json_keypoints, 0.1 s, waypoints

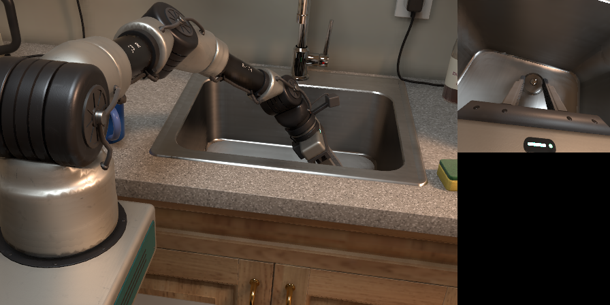R 633 -387 31, 8 -61 -79, -99 -13 0, 48. Camera -523 -283 766, 85 12 -50, 16 -99 3
{"arm": {"points": [623.8, -314.0, 126.0, 666.9, -382.7, 31.3, 599.8, -391.8, 31.5]}}

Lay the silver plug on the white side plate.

{"arm": {"points": [623.9, -313.9, 125.1, 667.2, -382.6, 30.5, 600.1, -391.8, 30.7]}}
